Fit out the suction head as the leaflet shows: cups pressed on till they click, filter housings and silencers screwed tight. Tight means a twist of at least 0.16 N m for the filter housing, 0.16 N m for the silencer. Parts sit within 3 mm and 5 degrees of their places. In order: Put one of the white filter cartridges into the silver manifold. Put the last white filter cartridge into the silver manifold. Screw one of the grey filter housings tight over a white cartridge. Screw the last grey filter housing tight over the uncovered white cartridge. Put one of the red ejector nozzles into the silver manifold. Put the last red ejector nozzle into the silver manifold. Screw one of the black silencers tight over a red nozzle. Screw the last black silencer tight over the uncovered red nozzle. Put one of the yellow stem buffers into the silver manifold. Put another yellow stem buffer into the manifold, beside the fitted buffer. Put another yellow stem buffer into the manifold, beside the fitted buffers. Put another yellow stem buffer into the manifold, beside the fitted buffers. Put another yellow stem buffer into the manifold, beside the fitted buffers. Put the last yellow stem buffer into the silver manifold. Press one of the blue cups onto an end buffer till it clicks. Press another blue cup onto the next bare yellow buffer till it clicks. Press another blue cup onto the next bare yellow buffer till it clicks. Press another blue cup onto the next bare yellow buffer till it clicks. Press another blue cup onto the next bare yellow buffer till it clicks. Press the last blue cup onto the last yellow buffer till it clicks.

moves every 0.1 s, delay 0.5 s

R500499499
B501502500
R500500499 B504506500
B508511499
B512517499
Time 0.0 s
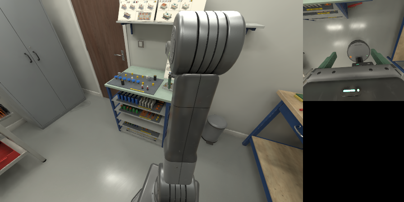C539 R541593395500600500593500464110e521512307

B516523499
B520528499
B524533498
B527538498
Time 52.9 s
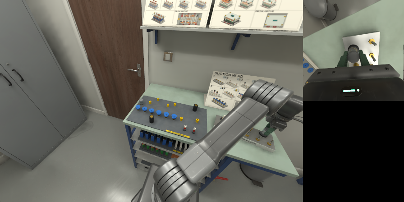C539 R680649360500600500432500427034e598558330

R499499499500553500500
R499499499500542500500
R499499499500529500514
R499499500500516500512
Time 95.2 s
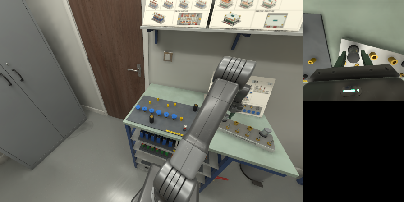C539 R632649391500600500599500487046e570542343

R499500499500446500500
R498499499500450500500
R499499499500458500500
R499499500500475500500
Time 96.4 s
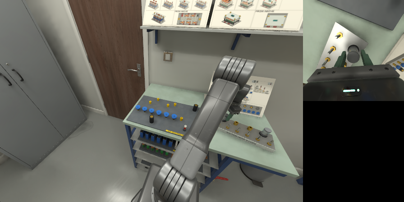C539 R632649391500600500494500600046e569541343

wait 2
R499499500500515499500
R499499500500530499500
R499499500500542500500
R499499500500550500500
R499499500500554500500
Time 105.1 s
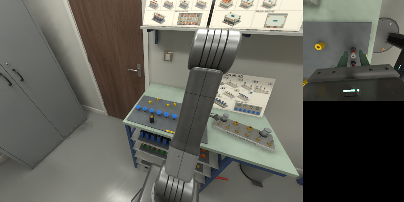C539 R571654367500600500475500403034e537520327

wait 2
R500493499
R500485499
R502472499
R506462499
R518460499
R531465500
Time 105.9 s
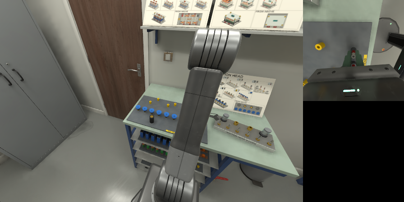C539 R571655367500600500475500403012e537520327

R542474501500499501500
R548482501
R551489501
R551493501
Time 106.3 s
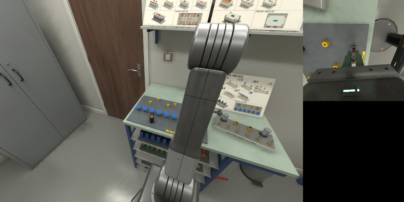C539 R573643367500600500475500403012e534516319

R552496501500499499500
R552498501
R551499500
R551499500
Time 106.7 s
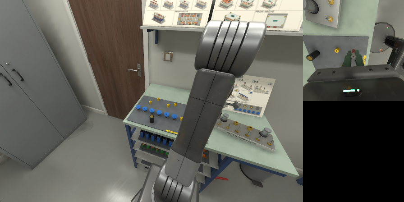C539 R589631368499600500476500403012e539516316

R551499500500499499500
R551500501
R551501501
R551502501
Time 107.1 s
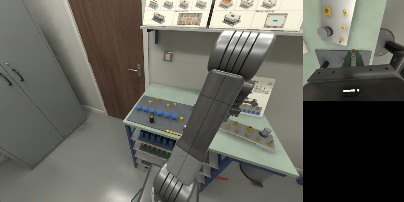C539 R612629369499600500476500403012e551521321

R548504500
R544505500500499499500
R535506500
R524507500
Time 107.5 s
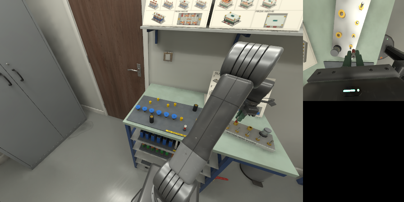C539 R635629369499600500477500403012e565528326

R513508500
R504507500
R500504500
hold
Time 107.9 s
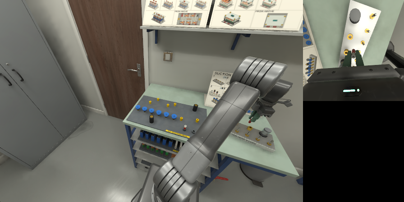C539 R657631369500600500478500402012e579540330

hold
hold
hold
hold
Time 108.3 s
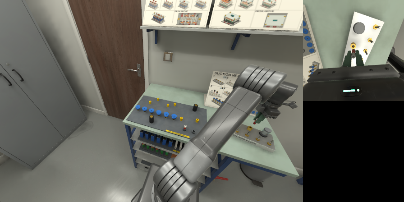C539 R664635370500600500478500402012e585545332

R497498499
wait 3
R499505501
R500512501
R499518500
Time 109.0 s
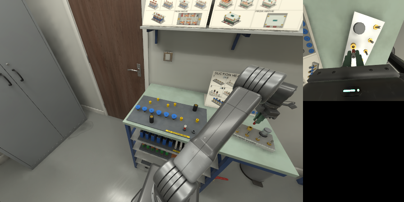C539 R664635370500600500478500402012e585545332

R499520499
R499519500
R499516500
R498512500
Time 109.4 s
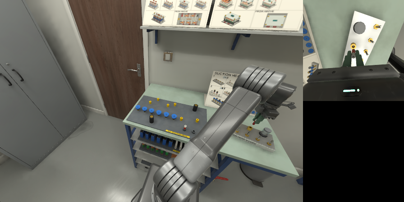C539 R664637370500600500478500402012e585546332

R498509499
R499505499
hold
hold
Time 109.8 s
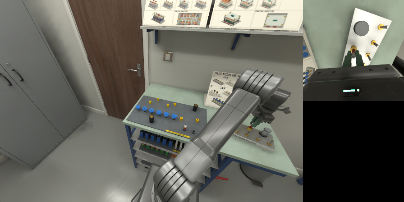C539 R664646370500600500478500402012e587549334

R499501500500500500514
hold
hold
hold
hold
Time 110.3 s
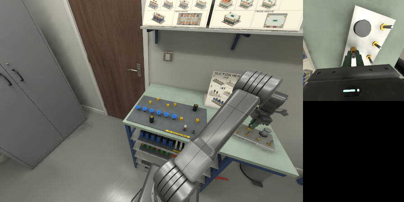C539 R664649370500600500478500402012e588550335

hold
hold
hold
R499492499
R498484499
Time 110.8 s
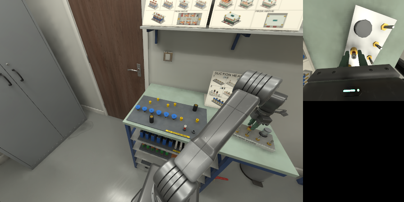C539 R664650370500600500478500402026e588551335

R496477499
R491475500500499500500
R476479501500497500500
R461485501500496500508
R451489500500495500500
R447493500500495500500
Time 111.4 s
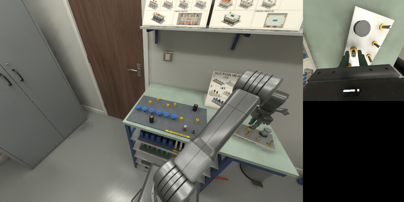C539 R664647370500600500478500402026e587549334

R446496501500495500500
R446497501500495500500
R446498501500495501500
R446498501500494501500
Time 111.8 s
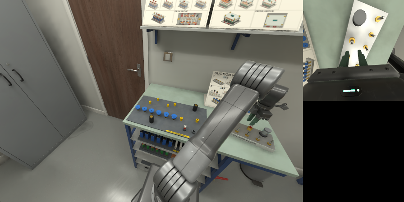C539 R654638370500600500482500402026e579541332

R446499501500494500500
R445499501500495500500
R446499500500495501500
R446499500500495501500
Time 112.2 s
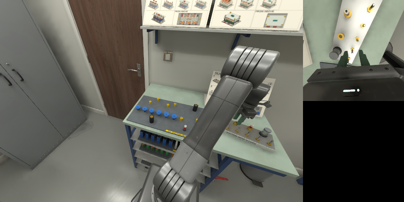C539 R632636371501600500489500401034e564529328

R446500501500495500500
R446501501500495500500
R447503500500495501500
R448504501500495501500
